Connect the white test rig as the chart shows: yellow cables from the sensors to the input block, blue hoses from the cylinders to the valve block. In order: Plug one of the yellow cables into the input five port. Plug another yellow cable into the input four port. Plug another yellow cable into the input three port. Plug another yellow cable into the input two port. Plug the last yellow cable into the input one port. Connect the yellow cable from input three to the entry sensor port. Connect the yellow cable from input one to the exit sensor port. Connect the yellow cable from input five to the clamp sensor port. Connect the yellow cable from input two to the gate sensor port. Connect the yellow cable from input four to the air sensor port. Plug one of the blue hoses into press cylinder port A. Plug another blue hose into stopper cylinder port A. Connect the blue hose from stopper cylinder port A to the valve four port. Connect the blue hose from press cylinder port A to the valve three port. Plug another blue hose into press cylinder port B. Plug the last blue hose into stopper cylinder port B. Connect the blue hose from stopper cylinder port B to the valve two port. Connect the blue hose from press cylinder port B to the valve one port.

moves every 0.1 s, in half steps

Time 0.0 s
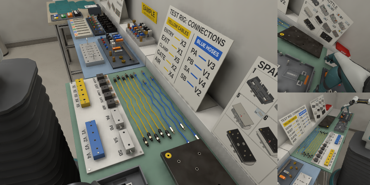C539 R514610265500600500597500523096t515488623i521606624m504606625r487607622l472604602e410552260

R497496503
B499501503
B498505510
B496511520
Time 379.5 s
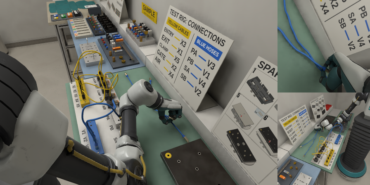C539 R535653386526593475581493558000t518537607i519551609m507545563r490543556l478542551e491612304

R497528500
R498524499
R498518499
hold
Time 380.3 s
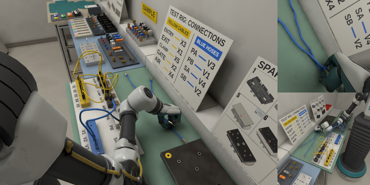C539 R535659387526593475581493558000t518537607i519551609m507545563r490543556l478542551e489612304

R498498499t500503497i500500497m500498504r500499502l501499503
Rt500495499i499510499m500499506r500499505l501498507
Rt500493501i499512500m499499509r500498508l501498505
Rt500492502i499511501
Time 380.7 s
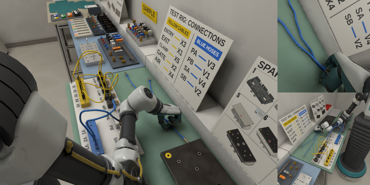C539 R535659386526593475581493558003t518533606i518559607m507544569r490541562l479540556e489612304

Rt500496500i499505500m500500505r500498503l500500502
Rm500500502r500500502
Rl500500502
R499494502r500500501
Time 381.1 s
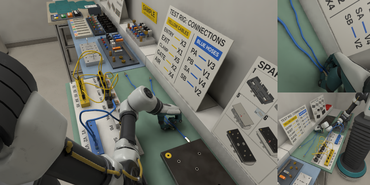C539 R535659386526593475581493558009t518530606i518564608m506543574r490540566l478539558e489612304

R499488502
R497480500
R498472499
R498474499
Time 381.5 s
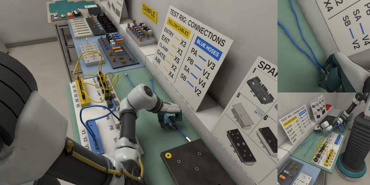C539 R535656387526593475581493559009t518530606i518564608m506543574r490540566l478539559e490612304

R498482499
hold
hold
hold
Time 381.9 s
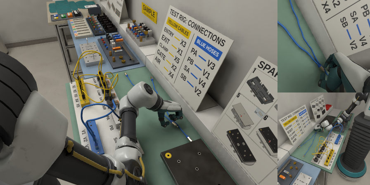C539 R535654386526593475581493558009t518530606i518564608m506543574r490540566l478539559e491612304

hold
hold
hold
hold
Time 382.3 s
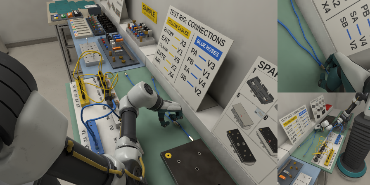C539 R535654386526593475581493558009t518530606i518564608m506543574r490540566l478539559e491612304

R507494501501498508500
R513490503500498516500
R506482505497494519500
R490476505497490516500
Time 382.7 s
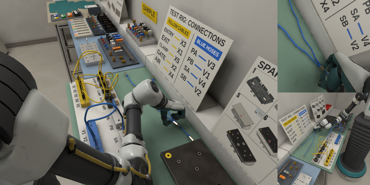C539 R537653387519595475580500560009t518530606i518564608m506543574r490540566l478539559e495610304

R490476502495490503500
R496480499494496492500
R494488500496500489500
R490494502498500493500
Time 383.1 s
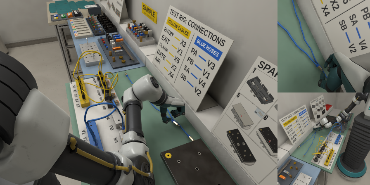C539 R536650387521594473578500563009t518530606i518564608m506543574r490540566l478539559e495609305

R490498502
hold
hold
hold
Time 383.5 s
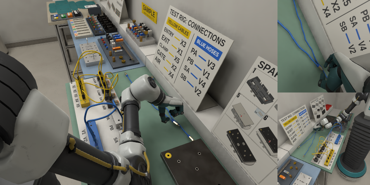C539 R535650388523593473577500563009t518530606i518564608m506543574r490540566l478539559e494610305

R516510509497502497500
R532522518494504495500
R530530518494504495500
R511528509
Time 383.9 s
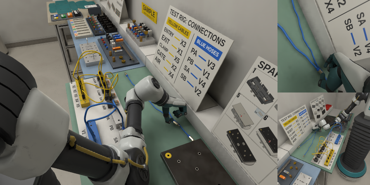C539 R540654390524592469579500562009t518530606i518564608m506543574r490540566l478539559e493609310

R499524502
R497516497
R494508495
R491502492
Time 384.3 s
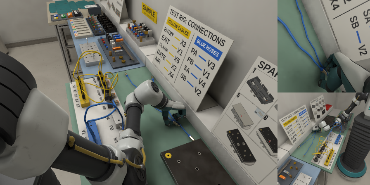C539 R539658390524592469579500562009t518530606i518564608m506543574r490540566l478539559e491610311

R487498491
R485496490
R485496490
R489498491
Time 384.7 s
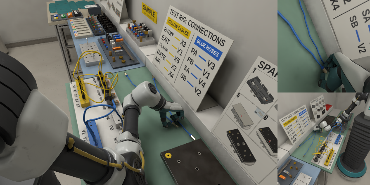C539 R537658388524592469579500562009t518530606i518564608m506543574r490540566l478539559e490611309

R495504496
R498510499
R500508500
R499502502
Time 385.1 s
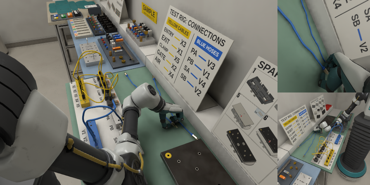C539 R537660388524592469579500562009t518530606i518564607m506543574r490540566l478539559e490611308

hold
hold
hold
R498498499t500504500i501496500
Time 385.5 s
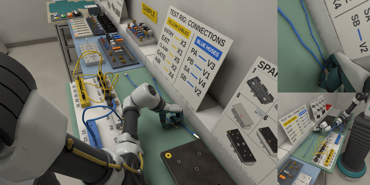C539 R537660388525592469579499562009t518530606i518564607m506543574r490540566l478539559e490611308

R498496499t500505500
Ri501495500
Ri500495500
Rt500501500i500495500
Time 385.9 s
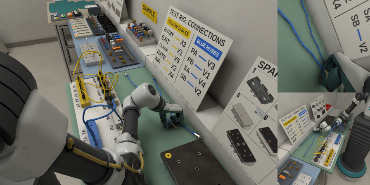C539 R537659388525592469579499562002t518534606i518560608m506543574r490540566l478539559e490611308

Rt500501500i501495500
Rt500498500i500499499
R498498499t501507496i502491495m500500499r500500498l501500499
R497492500t502516491i503484490m500500497r500500497l501500497
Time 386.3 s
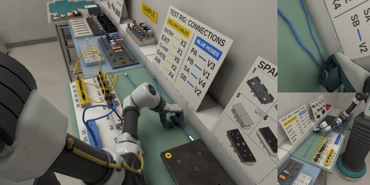C539 R537659388524592469579500562001t518535606i519558607m506543573r490540565l479539559e490611308

R497486500t503522487i505480486r500500497
R497476500i504480486m500500497r500500497l501500497
R500468500t502518489i503483489m500500497r500500497
R498462499t501514491i503487492m500500497r500500497l501501498
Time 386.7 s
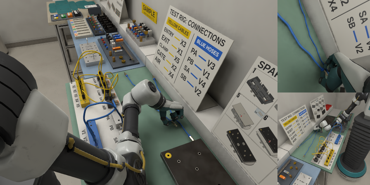C539 R537655388525592469579500562000t519535607i519557607m506543569r490540561l479539555e491611308

R498464499t500511494i502490495m500500497r500500497l500500498
R498472499m500500497l500500498
R498480499m500500497r500501497l500500498
R497488500
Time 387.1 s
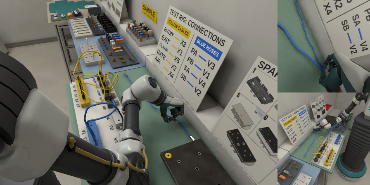C539 R537651388524592469579500562000t518535607i520557608m506543565r490540558l479540552e493610308

Rt501510494m500501497l500501499
hold
Rr500501499l500501499
hold
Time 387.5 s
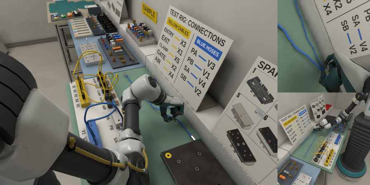C539 R537651388524592469579500562000t518535607i520557608m506544563r490541557l478541551e493610308

hold
Ri500490493m500501500r499501499l500501500
hold
hold
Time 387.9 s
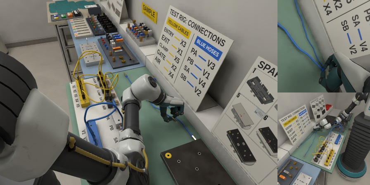C539 R537651388524592469579500562001t518534607i518556608m506545563r490542556l478542551e493610308

hold
hold
R498494499502500501500
R497486497501498511500
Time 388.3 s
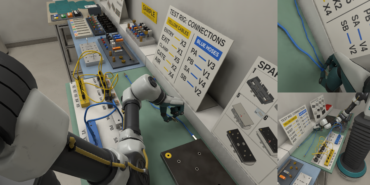C539 R537650388524592470579500562001t518534607i518556608m506545563r490542556l478542551e493610308

R495474496502496523500
R490460494499490534500t501512494i502489494r500501500
R481450491497482540500
R470444489493476542500t502514492i503487492
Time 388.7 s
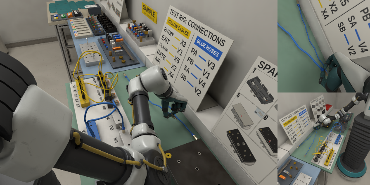C539 R534643387505595470571518568001t518534607i518556608m506545563r490543556l478542551e503604305

R464440487490472542500t502516490i503485490
R458440487487468542500t502518488i504484488
R457442486486464543500t502521487i504482487
R454446486486464546500t501522486i504481486
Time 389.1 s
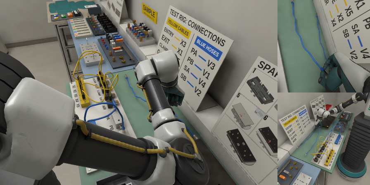C539 R526633384487591461547540579001t520535607i519556607m506545563r490543556l478542551e519591303

R452448488488466548500t501522485
R447456491492468554500
R441464494495470560500
R439476497503474564500
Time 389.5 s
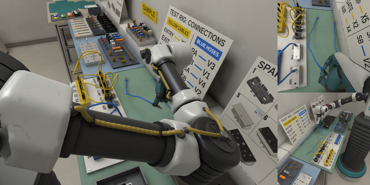C539 R515625381466580451512555583001t520535607i519556607m506545563r490543556l478542551e529577303

R436486500509478566500
R436496503514482568500
R434506506519488570500
R431514509524492569500
